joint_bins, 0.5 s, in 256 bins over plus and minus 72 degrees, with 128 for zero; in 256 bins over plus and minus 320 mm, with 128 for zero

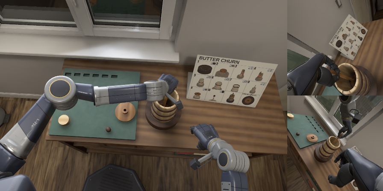R joints 99 79 -94 107 97 -56 -31, 396 -361 353, 1 0 -100, 83 56 1, 29, tips 15 17 124, 15 77 125, 6 44 74, -10 40 66, -21 39 59. L joints -21 85 -100 43 63 -53 53, 584 -210 329, 3 1 -100, -92 40 -2, 5, tips 14 -35 124, 23 -49 124, 6 -60 126, -10 -43 56, -21 -42 51. Torso joints 796. Base. Camera 187 -196 1195, 37 10 -92, 26 -97 0

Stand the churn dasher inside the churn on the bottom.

128 128 128 128 128 128 128 76 128 128 128 128 128 128 128 128 128 128 128 128 128 128 128 128 128 128 128 128 128 128 101 128 134 128 128 120 128 128 123 128 128 128 130 128 129 130 128 128 128 128
